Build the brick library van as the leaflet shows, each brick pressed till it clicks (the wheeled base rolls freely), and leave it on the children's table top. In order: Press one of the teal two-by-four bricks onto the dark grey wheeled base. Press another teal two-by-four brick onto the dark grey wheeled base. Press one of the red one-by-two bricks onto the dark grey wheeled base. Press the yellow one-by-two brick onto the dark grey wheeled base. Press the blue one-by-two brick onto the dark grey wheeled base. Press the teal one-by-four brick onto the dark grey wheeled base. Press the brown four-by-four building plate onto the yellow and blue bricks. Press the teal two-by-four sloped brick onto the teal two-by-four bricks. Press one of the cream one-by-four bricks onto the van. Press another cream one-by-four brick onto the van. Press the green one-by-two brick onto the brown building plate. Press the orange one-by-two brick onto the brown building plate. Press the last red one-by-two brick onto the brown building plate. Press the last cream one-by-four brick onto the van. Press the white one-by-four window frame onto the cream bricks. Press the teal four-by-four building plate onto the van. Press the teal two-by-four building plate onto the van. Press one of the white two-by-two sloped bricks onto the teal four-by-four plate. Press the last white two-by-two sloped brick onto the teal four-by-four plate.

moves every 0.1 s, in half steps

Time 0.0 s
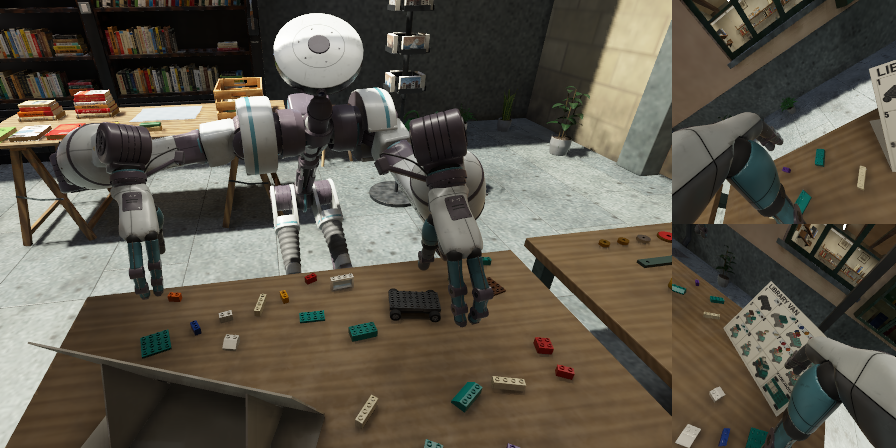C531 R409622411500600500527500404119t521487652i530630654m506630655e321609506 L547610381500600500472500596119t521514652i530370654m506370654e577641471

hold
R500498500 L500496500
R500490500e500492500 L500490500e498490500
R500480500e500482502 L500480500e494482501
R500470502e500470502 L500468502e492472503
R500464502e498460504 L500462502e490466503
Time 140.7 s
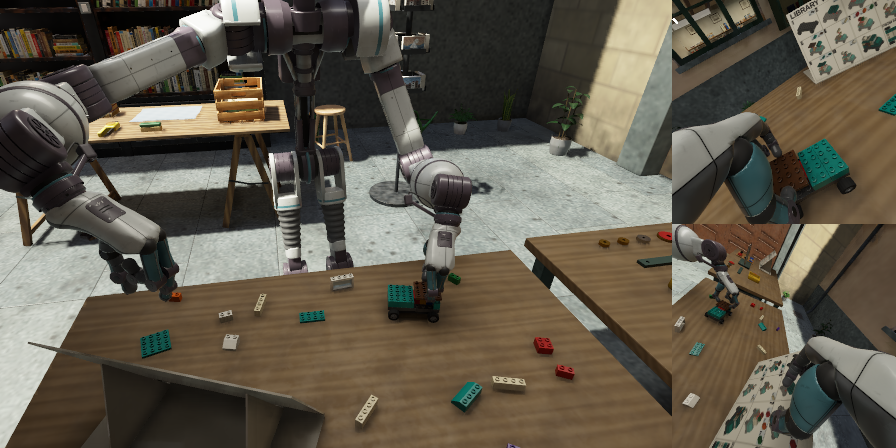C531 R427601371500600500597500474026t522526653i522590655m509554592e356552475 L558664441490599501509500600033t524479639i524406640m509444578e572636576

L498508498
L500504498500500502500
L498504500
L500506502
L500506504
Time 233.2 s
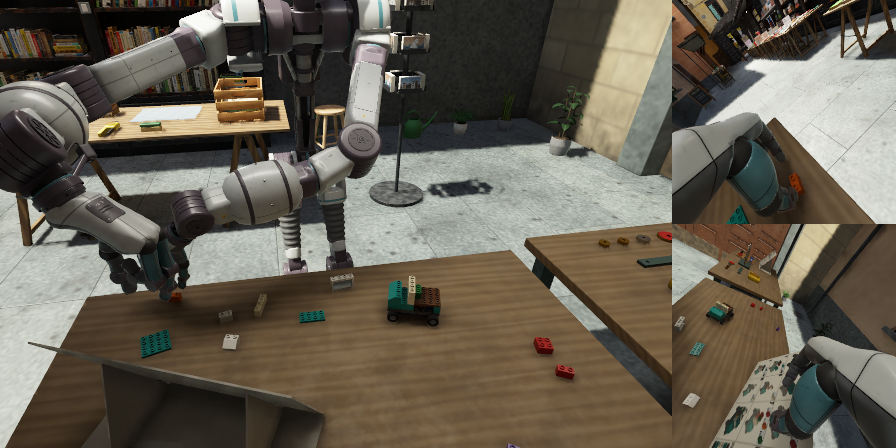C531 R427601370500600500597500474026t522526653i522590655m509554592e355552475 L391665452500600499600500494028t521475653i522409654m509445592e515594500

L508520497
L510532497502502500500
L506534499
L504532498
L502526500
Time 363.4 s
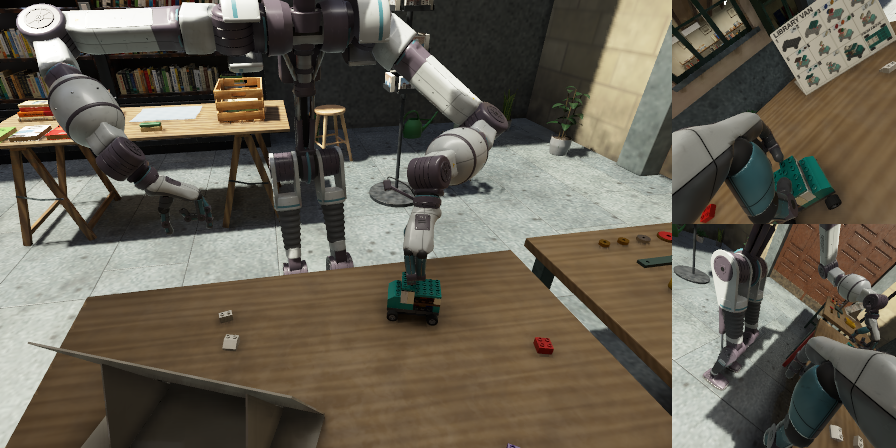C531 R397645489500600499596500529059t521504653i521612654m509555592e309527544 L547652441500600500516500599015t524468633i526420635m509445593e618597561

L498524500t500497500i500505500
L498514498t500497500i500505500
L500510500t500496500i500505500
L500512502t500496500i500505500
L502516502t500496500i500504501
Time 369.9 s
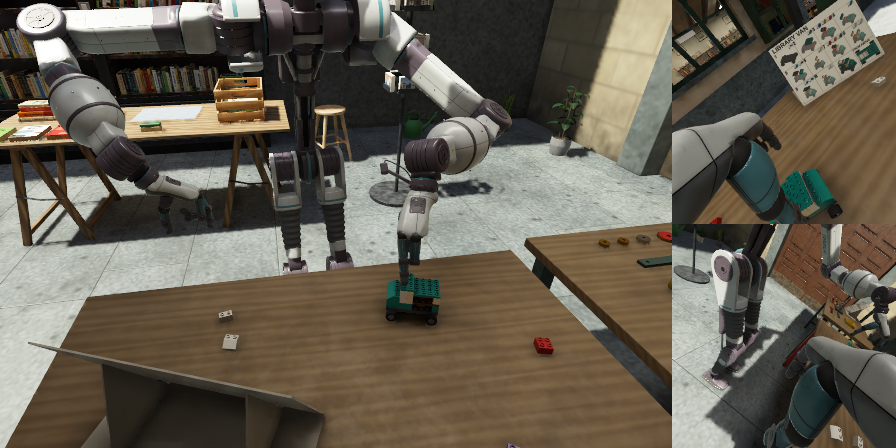C531 R397645490500600499596500529059t521504653i521612654m509555592e309527544 L540641439500600500525500597073t522506653i522381655m509445593e619593557

L369520464500550500500t500489500i500511500
L363522461500554500500t500489500i500510500e442508410
L363520463500556500500t499490500i499510500
L365522465500556502500t500489500i500511500
L365522465500554502500t500489500i500511500
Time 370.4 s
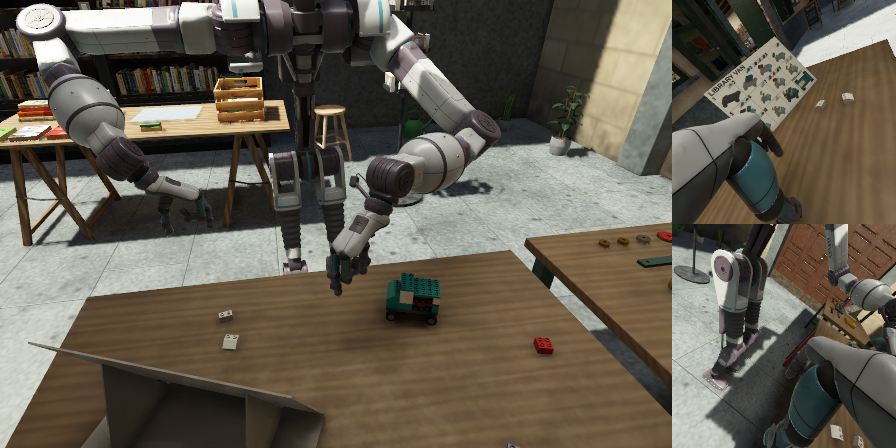C531 R397645489500600499596500529059t521504653i521612654m509555592e309527544 L506647430500600500566500575047t522489653i521398654m509445593e603596535

L365522463500554502500t500489500i500511500
L365528461500556500500t500490500i500505500
L367534462500556500500t500491500i500505500
L367532462500554502500t500499500i501504500
L365524463500554502500t501490498i502516498m500500497
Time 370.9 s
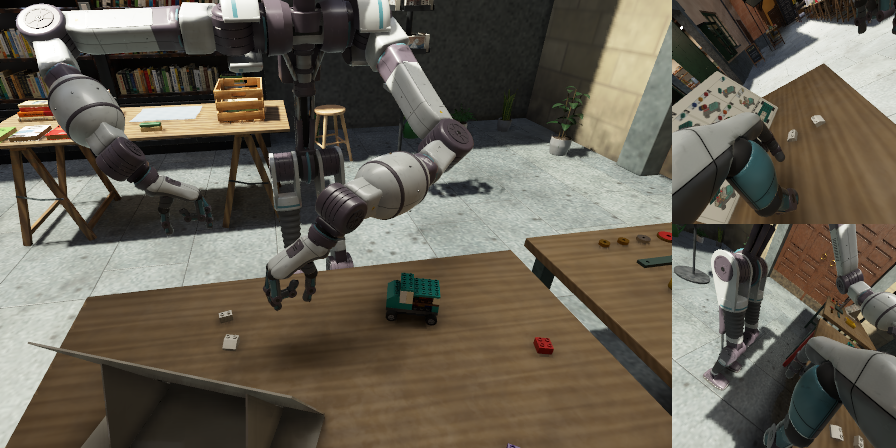C531 R397645489500600499596500529059t521504653i521612654m509555592e309527544 L472654421500600500593500536030t522478653i522408655m509445592e577595512

L365520465498554502500t499500500i500501500m499500500
L366524472498554500500t500497500i500502500
L376530472500550500500t500502501i499493501m500500502e349458434
L386530473500546500500e351434434
L428532477498530500500t500501500e392440452
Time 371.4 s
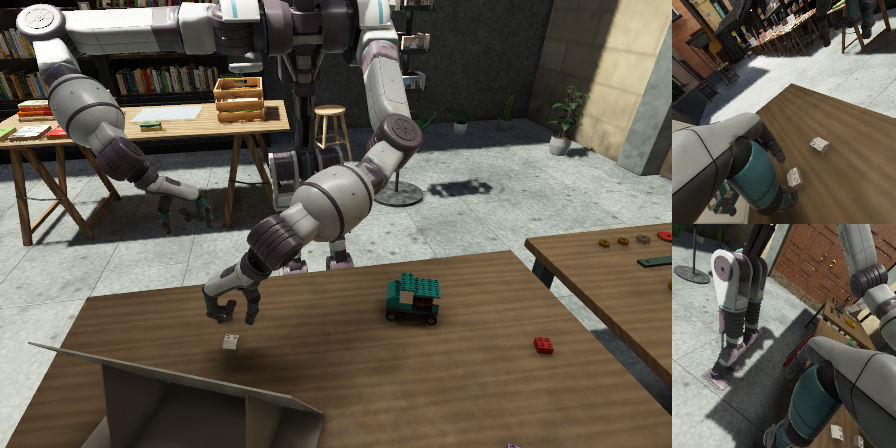C531 R397645489500600499596500529059t521504653i521612654m509555592e309527544 L441661414500600501600500492027t522475653i522409655m509445593e539587494

L467538489498514500500e440468478
L500534496e482492494
hold
hold
hold
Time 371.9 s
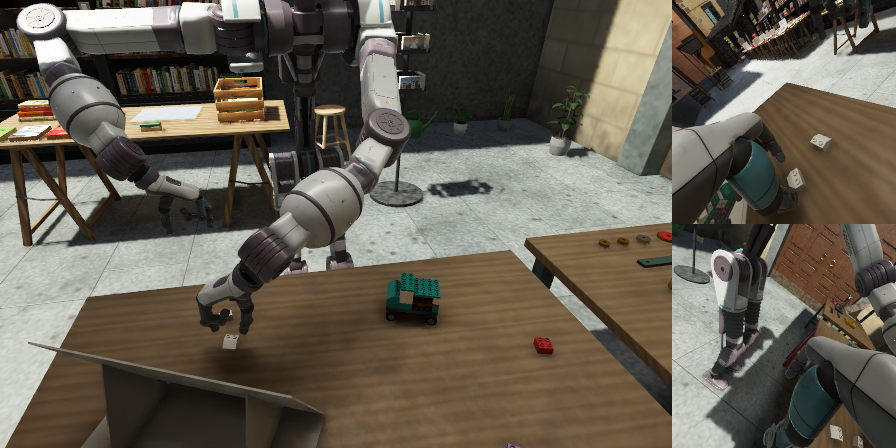C531 R397645489500600499596500529059t521504653i521612654m509555592e309527544 L440665413500600500599500490028t521475653i522408655m509445593e530583491

hold
hold
hold
hold
hold
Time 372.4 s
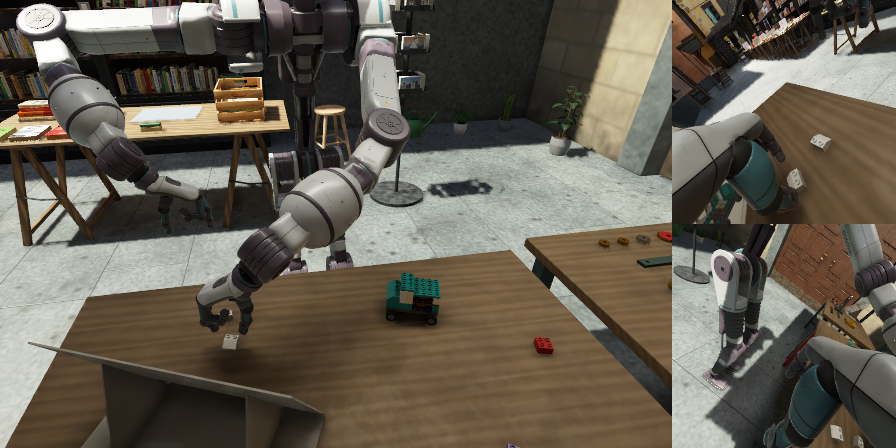C531 R397645489500600499596500529059t521504653i521612654m509555592e309527544 L439666413500600500599500490028t521475653i522408655m509445593e530583492

L502512500
L502524500
L500532500
L498532500
L498530500
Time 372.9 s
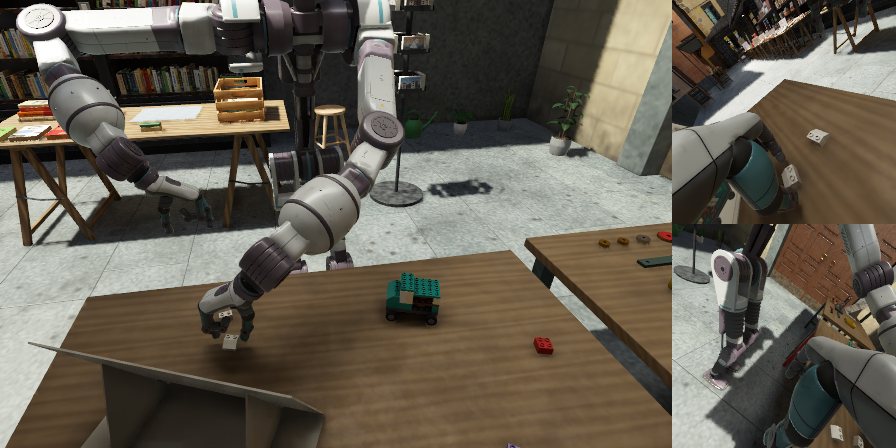C531 R397645489500600499596500529059t521504653i521612654m509555592e309527544 L439672413500600500599500490028t521475653i522408655m509445593e527585493

L500526500
L500514498
hold
hold
Lt500498500i500502500
Lt500495500i501505500
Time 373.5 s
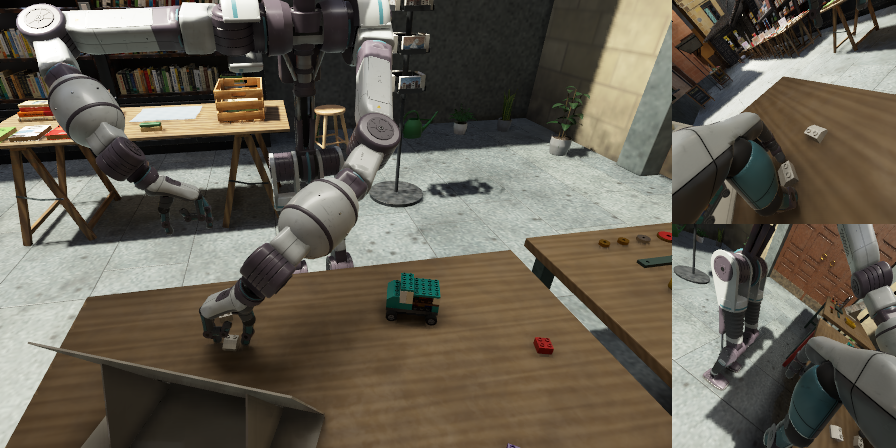C531 R397645489500600499596500529059t521504653i521612654m509555592e309527544 L439674412500600500599500490027t522475653i522409655m509445593e525586493

Lt500491500i501508500
Lt500489500i501510500
Lt500498500i500503500
Lt501489497i502513497m500500497
Lt502477493i504524492m500501496
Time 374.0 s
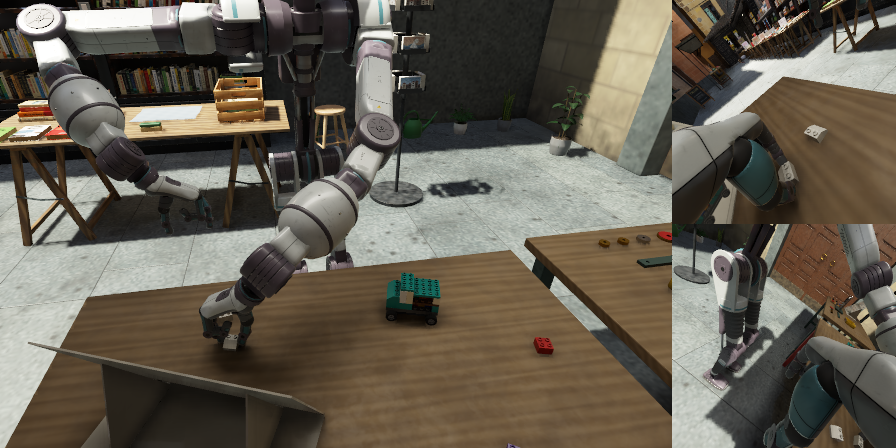C531 R397645489500600499596500529059t521504653i521612654m509555592e309527544 L439674412500600500599500490013t522466653i523419654m509445591e525586493

Lt503468489i505531488
Lm500500496
Lt504469489i506530489m500500496
Lt504469489m500500496
Lm500500496
